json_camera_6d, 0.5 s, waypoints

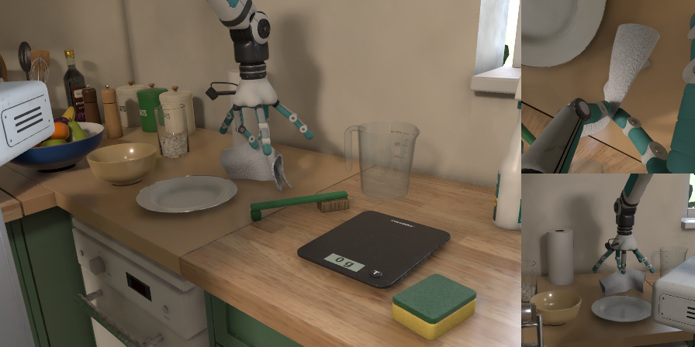R -6 -71 1101, 7 94 33, 88 -21 43, 75, tips 0 -7 146, 112 -37 129, 7 10 148, -69 95 129, -112 -36 130. Camera 390, -5 -94 -32
{"arm": {"position": [-0.006, -0.071, 1.101], "rotation": [-0.473, -0.265, 0.840, 0.878, -0.214, 0.427], "gripper": 0.075, "thumb": [0.000, -0.007, 0.146], "index": [0.112, -0.037, 0.129], "middle": [0.007, 0.010, 0.148], "ring": [-0.069, 0.095, 0.129], "little": [-0.112, -0.036, 0.130]}}

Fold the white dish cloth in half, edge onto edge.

{"arm": {"position": [-0.018, -0.022, 1.102], "rotation": [-0.473, -0.266, 0.840, 0.878, -0.214, 0.427], "gripper": 0.061, "thumb": [0.000, -0.004, 0.144], "index": [0.111, -0.036, 0.130], "middle": [0.002, 0.004, 0.144], "ring": [-0.069, 0.095, 0.130], "little": [-0.111, -0.036, 0.130]}}
